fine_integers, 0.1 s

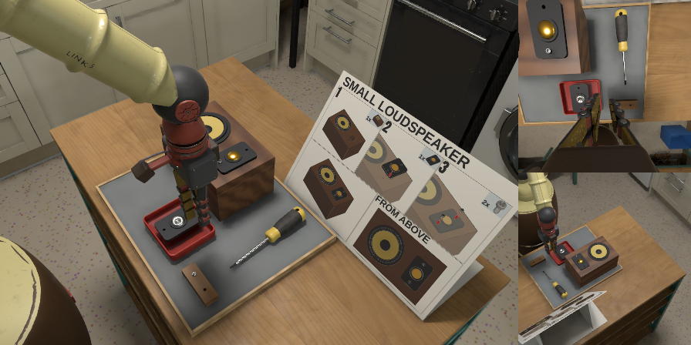R 432 -201 142, 0 1 -100, -24 -97 -1, 18. Camera 120 -608 803, 52 43 -74, 64 -77 0
43242,-20117,14232,-31114,3741,-60,1783

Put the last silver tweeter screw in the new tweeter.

39659,-22241,9959,-31197,3746,30,1782
